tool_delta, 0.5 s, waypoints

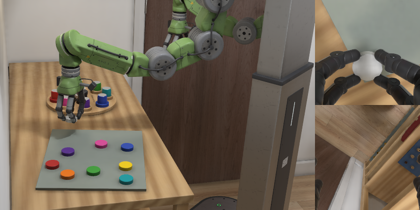R 117 662 2166, 0 100 0, -60 0 -80, 126, tips 18 -74 147, 18 74 147, -18 74 147, -18 -74 147. L -253 730 1607, -1 100 0, -35 0 -94, 17, tips 19 16 145, 18 -17 145, -18 -17 145, -18 17 145. Base. Camera 802, 2 39 92, 100 -5 0

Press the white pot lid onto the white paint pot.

R500500500500500500500 L425318476500500530485t499481491i500529485m500528486r500471485 B500500500
